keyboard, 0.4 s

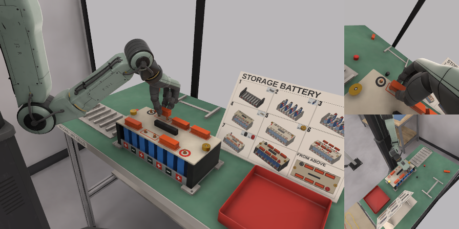R -27 409 762, 0 100 1, 64 0 77, 15, tips 19 39 148, 32 73 150, 8 74 150, -14 52 68. Base. Camera 1414, 1 49 87, 100 -2 0

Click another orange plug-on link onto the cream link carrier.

> d1 f1 s1 x15 thumb 1 0 0
